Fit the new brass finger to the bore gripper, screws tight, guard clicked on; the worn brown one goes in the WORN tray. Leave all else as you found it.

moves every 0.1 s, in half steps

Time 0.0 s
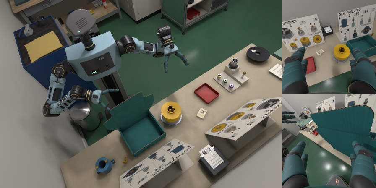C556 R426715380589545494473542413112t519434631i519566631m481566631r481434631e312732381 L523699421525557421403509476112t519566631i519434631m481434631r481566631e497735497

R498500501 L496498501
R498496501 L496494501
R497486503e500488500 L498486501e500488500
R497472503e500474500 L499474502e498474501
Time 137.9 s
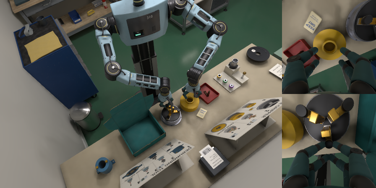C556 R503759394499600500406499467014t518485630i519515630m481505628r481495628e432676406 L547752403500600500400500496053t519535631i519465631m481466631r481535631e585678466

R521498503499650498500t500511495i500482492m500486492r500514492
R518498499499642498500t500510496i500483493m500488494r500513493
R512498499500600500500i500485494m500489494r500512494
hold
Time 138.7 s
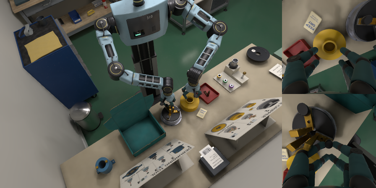C556 R507759394500600500415500552014t518485630i519515630m481506628r481495629e436680408 L546752402500600500400500496053t519535631i519465631m481466631r481535631e585678466

hold
Rt500508497i500489496m500492496r500509496
R497498503500492500500t500503499i500496499m500497499r500503499
R489498505500450500500t500499500i500501500m500501500r500499500
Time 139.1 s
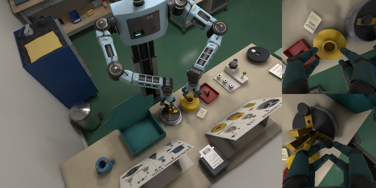C556 R507759394500600500413500550016t518484630i519516630m481507629r481494629e435679408 L547752402500600500400500496053t519535631i519465631m481466631r481535631e585678466

R483498507500404500500t500497500i500503500m500503500r500497500
R476500504500368500500
R473500501500354500500
R474500495500350500500t500501500m500505500r500495500
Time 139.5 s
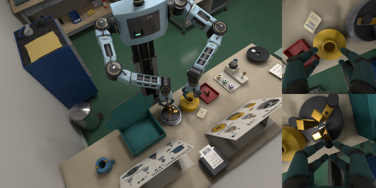C556 R503759394500600500403500476021t518481630i519518630m481509629r481491629e433677406 L546752403500600500400500496053t519535631i519465631m481466631r481535631e585678466

R477498490500350500500m500508501r500492501
R480498487500352500500t500500501i500500501m500508502r500492502
R483498484500352500500
R488498480500352500500r500497501
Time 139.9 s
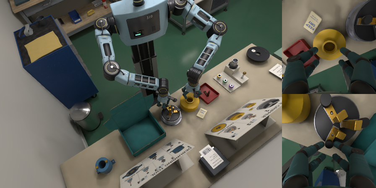C556 R500759392500600500458500409021t518481631i519519631m481517630r481484631e431674404 L546752403500600500400500496053t519535631i519465631m481466631r481535631e585678466

R492498479500358500500r500498500
R496498486500400500500m500501500r500498500
R497500495500448500500i500501500m500501500
R498498499
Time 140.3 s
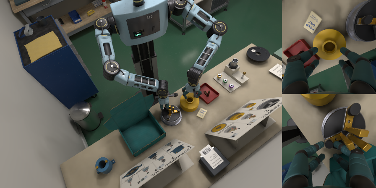C556 R500759389500600500512500401021t518481631i519519631m481518631r481482631e431673404 L546752402500600500400500496053t519535631i519465631m481466631r481535631e585678466

hold
hold
Rt500504500i500495500m500496500r500504500
R499500502500510500500t500510496i500485494m500486495r500514495
R499500511500550500500t500503500i500496500m500497501r500503501
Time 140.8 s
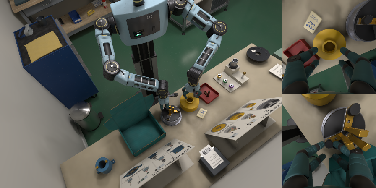C556 R500759389500600500511500401016t518484631i519516631m481514630r481486630e431673404 L546752403500600500400500496053t519535631i519465631m481466631r481535631e585678466

R499500519500598500500t501510496i500485494m500488495r500513495
R502498524500632500500t501521490i500470483m500477486r500523486
R508500523500646500500t500525486i500464477m500471480r500529480
R513498519500648500500t500520490i500469482m500481488r500519488
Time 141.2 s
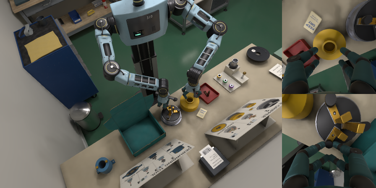C556 R500759392500600500447500415013t519486630i519515630m481505626r481495626e431674404 L546752402500600500400500496053t519535631i519465631m481466631r481535631e585678466

R517498516499650498500t500518492i500472485m500484491r500516491
R518498512498650499500t500517492i500473485m500485491r500515491
R521498507500650500500t500516493i500474486m500486492r500514492
R521498501500650500500i500474487
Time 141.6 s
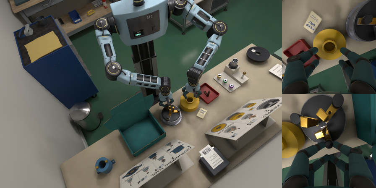C556 R504759394500600500401500489013t518485630i519515630m481505627r481495627e433677406 L547752403500600500400500496053t519535631i519465631m481466631r481535631e585678466

R520498497500642500500i500475487r500513492
R512498497498600499500
R504498499m500487493r500513493
hold
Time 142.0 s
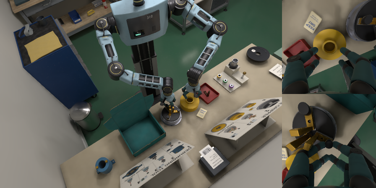C556 R507759394500600500414500552014t518485630i519515630m481505627r481495627e435680408 L547752403500600500400500496053t519535631i519465631m481466631r481535631e585678466

R497498503500502500500
hold
hold
Rt500512496i500481492m500490495r500510495
R497498503500492500500t500504499i500493498m500497499r500503499
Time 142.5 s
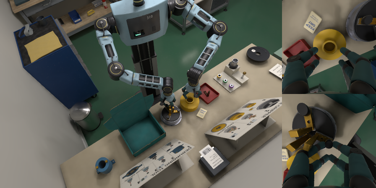C556 R507759394500600500415500552014t518485630i519515630m481505627r481494627e435680408 L547752402500600500400500496053t519535631i519465631m481466631r481535631e585678466

R489498505500450500500t500499500i500501500m500501500r500499500
R483498507500402500500t500498500i500502500m500502500r500498500
R476500504500366500500
R473500501500354500500
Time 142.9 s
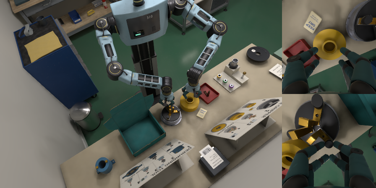C556 R505759395500600500400500509019t518483631i519518631m481508627r481492627e434678407 L547752403500600500400500496053t519535631i519465631m481466631r481535631e585678466

R474500495500352500500
R477498490500352500500
R480498487502352499500
R483498484500350500500
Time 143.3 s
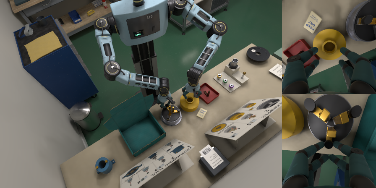C556 R501759393500600499430500428019t518482631i519518631m481508627r481492627e431675405 L546752402500600500400500496053t519535631i519465631m481466631r481535631e585678466

R488498480500350500500t500500499
R492498479500358500500t500501500
R496498486501402502500t500501500
R497500495500448500500
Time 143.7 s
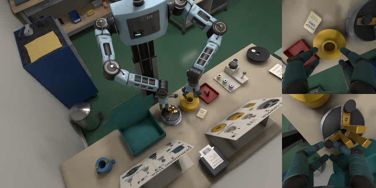C556 R500759390500600500505500400019t518483630i519518631m481508627r481492627e431673404 L546752403500600500400500496053t519535631i519465631m481466631r481535631e585678466

R498498499500484500500t500501500
hold
Rt500501500
Rt500499500i500497500m500507504r500493504
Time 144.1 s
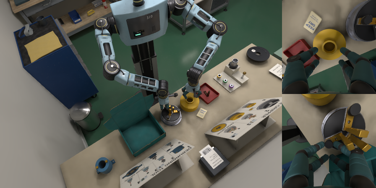C556 R500759389500600500512500401019t518483631i519518631m481508627r481492627e431673404 L546752403500600500400500496053t519535631i519465631m481466631r481535631e585678466

Rt501510496i500484494m500493498r500507498
R497500503500510500500t501517492i500474487m500481490r500519490
R499500511500550500500t500513495i500480491m500485493r500516493
R499498519500598500500
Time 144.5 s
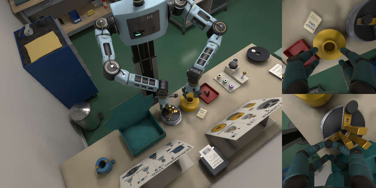C556 R500759390500600500497500400014t519484630i519515630m481506627r481494627e431673404 L546752402500600500400500496053t519535631i519465631m481466631r481535631e585678466

R504498524500632500500r500511495
R508498523500646500500t500514495i500478490m500486493r500514493
R512498522500648500500t500516494i500476488m500483491r500516491
R517498518499650498500t500518492i500474486m500481489r500518489
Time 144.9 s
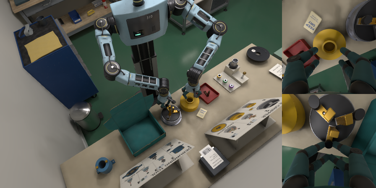C556 R501759393500600500422500437014t518485630i519515630m481505627r481495628e431675405 L546752403500600500400500496053t519535631i519465631m481466631r481535631e585678466

R520500513498650499500i500472485m500480488r500520488
R521498507498650501500t501519491r500520487
R521498503500650500500t501517493i500473486m500482489r500519489
R520498497500642500500i500474487m500483490r500518490
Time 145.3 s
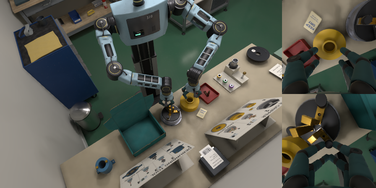C556 R505759394500600500402499522014t519485630i519515630m481505627r481495628e434678407 L547752403500600500400500496053t519535631i519465631m481466631r481535631e585678466

R514498496499600498500t500516493i500475487r500517490
Rt500515494i500476488m500484491r500516491
Rm500485491r500515491
R496498501500502500500t500514494i500477489m500486492r500515492
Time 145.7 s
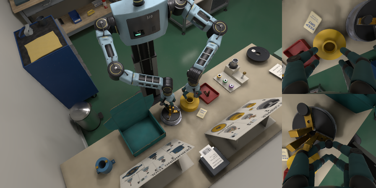C556 R507759394500600500415500552014t519485630i519515630m481505627r481495628e435680408 L546752402500600500400500496053t519535631i519465631m481466631r481535631e585678466

hold
Rt500511496i500483492m500489494r500511494
Rt500504499i500494498m500496498r500504498
R497498503498492501500t500499500i500501500m500501500r500499500
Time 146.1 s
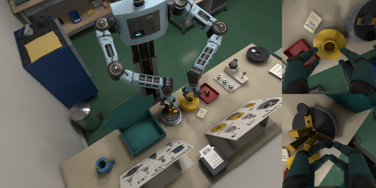C556 R507759394500600500415500552015t518484630i519516630m481506628r481494628e435680408 L547752403500600500400500496053t519535631i519465631m481466631r481535631e585678466

R489500505500450500500t500497500i500502500m500502500r500498500
R481500507500402500500t500498500r500498500
R476500504500366500500
R475498500500354500500
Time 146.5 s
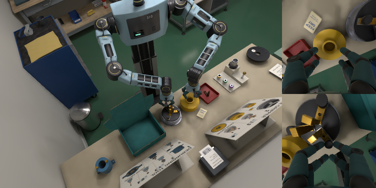C556 R504760394500600500400500498019t519482630i519518630m481508628r481492628e434678407 L546752402500600500400500496053t519535631i519465631m481466631r481535631e585678466

R474498497500352500500
R475498492500352500500t500501500i500499500
R480498487502352499500t500502500
R483498482500350500500
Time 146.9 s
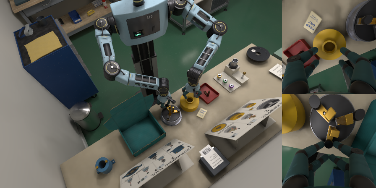C556 R501759393500600500438500421018t519483630i519517630m481508628r481492628e431675405 L546752403500600500400500496053t519535631i519465631m481466631r481535631e585678466

R488500480500350500500
R492500479500358500500t500502499
R496498486501402502500
R498498492500448500500
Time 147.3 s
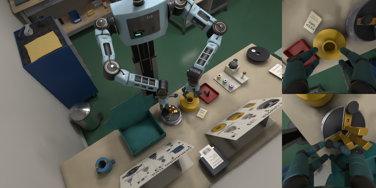C556 R500759389500600500508500400018t519483630i519518631m481508628r481492628e431673404 L546752403500600500400500496053t519535631i519465631m481466631r481535631e585678466

R498498499500484500500
hold
Ri500499499
hold
Rt500498501i500499500m500506503r500495503
Rt500510497i500482493m500489496r500512495
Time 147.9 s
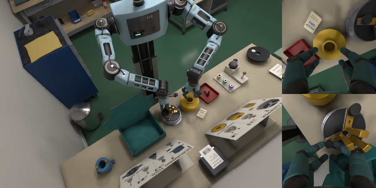C556 R500759389500600500512500401018t519483630i519517630m481510629r481490629e431673404 L547752403500600500400500496053t519535631i519465631m481466631r481535631e585678466

R497498503500510500500t500522489i500466481m500472483r500529482
R497498511500550500500t500525486i500463476m500468477r500533476
R499498519500598500500t500523488i500466479m500473481r500527481
R502498522500632500500t500520490i500468482m500476484r500525484
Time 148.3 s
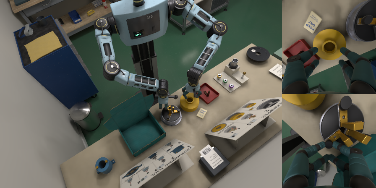C556 R500760391500600500477500403013t518485629i519515630m481505627r481495628e431673404 L547752402500600500400500496053t519535631i519465631m481466631r481535631e585678466

R508498523500646500500t500521490i500468481m500475483r500525483
R512498520499648498500t500520491i500469483m500476485r500524485
R515498517499650498500t500519492i500470484m500477486r500523486
R518498512499650498500t500518492i500472485m500479487r500522486
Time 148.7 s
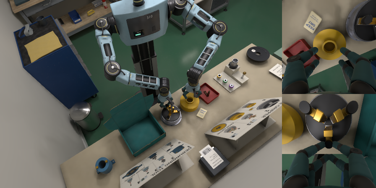C556 R502760394500600500410500456013t518485630i519514630m481505628r481495628e431676405 L547752403500600500400500496053t519535631i519465631m481466631r481535631e585678466

R521498507500650500500t500518492i500473486m500480487r500520487
R521498503500650500500t500516493i500476488m500482489r500519489
R520498499500642500500t500515494i500477489m500483490r500517490
R514498496498600501500i500478490m500484491r500516491
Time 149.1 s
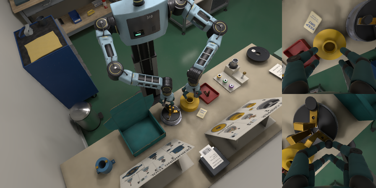C556 R506760394500600500409500541014t518485630i519515630m481505628r481495628e435679407 L547752403500600500400500496053t519535631i519465631m481466631r481535631e585678466

Rt501514494
Ri500479490m500485492r500515492
R499498502499502498500t500513495i500479491m500486493
Rt500513495i500480491r500514492
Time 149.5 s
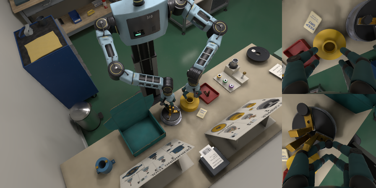C556 R507760394500600500415500553014t518485630i519515630m481505628r481495628e436680408 L547752403500600500400500496053t519535631i519465631m481466631r481535631e585678466

R496498501m500487493
Rt500512495i500481491r500513493
Rt500509497i500486494m500490495r500510495
Rt500503499i500495498m500497498r500503498
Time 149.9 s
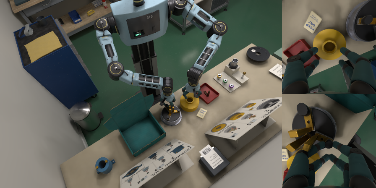C556 R507760394500600500415500552014t518484630i519515630m481506628r481494628e435680408 L547752403500600500400500496053t519535631i519465631m481466631r481535631e585678466

R496498501500492500500t500499500i500501500m500501500r500499500
R489500505500450500500t500497500i500503500m500503500r500497500
R483500507500402500500r500498500
R476500504500368500500
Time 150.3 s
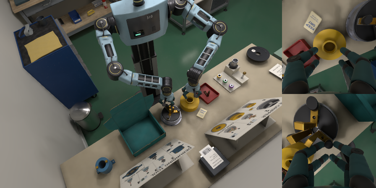C556 R505760394500600500402500520020t518481630i519518630m481508628r481492629e434679407 L547752402500600500400500496053t519535631i519465631m481466631r481535631e585678466

R473498501500354500500i500499500m500504500r500497500
R474498497500352500500t500502500i500499500m500506501r500494501
R477498492500350500500t500501501i500500501m500508502r500492502
R480498487500352500500
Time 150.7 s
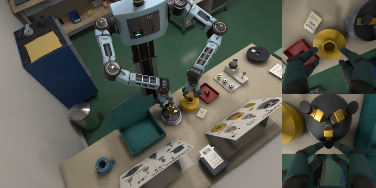C556 R501760393500600500423500437019t518482631i519518631m481515630r481486630e431676405 L546752403500600500400500496053t519535631i519465631m481466631r481535631e585678466

R483498484500350500500i500501500
R488498480501352502500
R492498479501358502500
R496498485500400500500t500499500m500501500r500498500
